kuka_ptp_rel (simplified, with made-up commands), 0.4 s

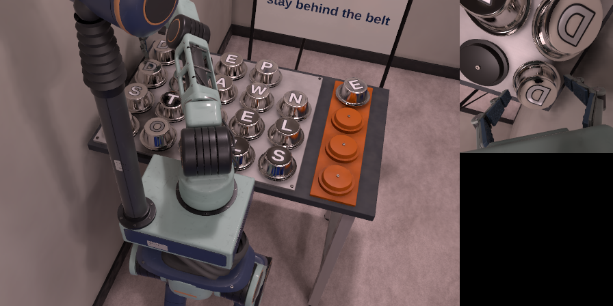R joints -22 79 34 29 -35 71 1, 669 362 33, 9 5 -99, -61 80 -2, 126. Torso joints 359. Base. Camera -604 -212 1127, 62 15 -77, 27 -96 3

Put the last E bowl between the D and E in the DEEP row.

PTP_REL {A1 5.63, A2 -4.38, A3 3.05, A4 3.80, A5 -1.56, A6 6.49, A7 2.08}
